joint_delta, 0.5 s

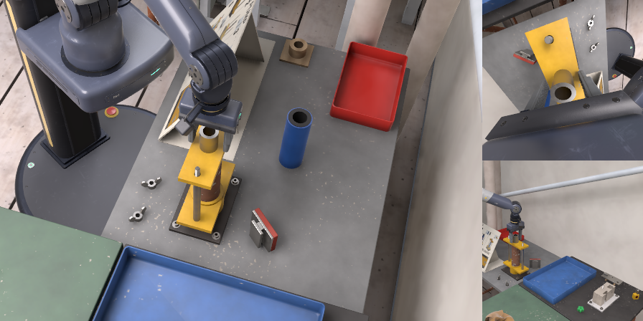R joints 5 28 85 0 67 -124, 500 -35 1000, 0 0 -100, -87 -49 0, 62. Torso joints 490. Base. Camera 1044 -571 2080, -36 42 -83, 70 72 6

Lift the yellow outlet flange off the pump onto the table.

R500500500500500500466
